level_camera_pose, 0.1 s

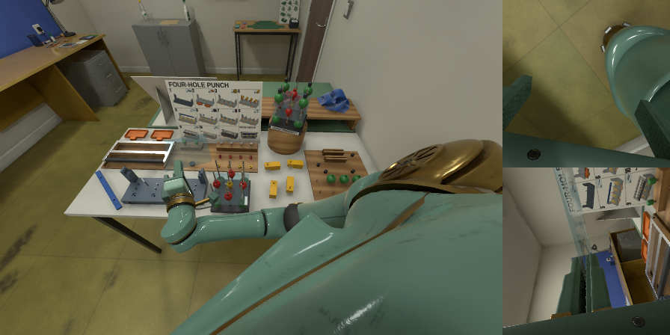R -223 408 336, -30 0 95, 0 100 0, 3. L -293 668 -246, 0 100 0, 79 0 62, 110. Base. Head -38 51. Camera 1418, 0 78 63, 100 0 0
R444602334470500595500600500003 L427667188500600500579500562110 B500500500 E500500

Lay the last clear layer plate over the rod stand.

R444602334470500595500600500000 B494512476 E501500
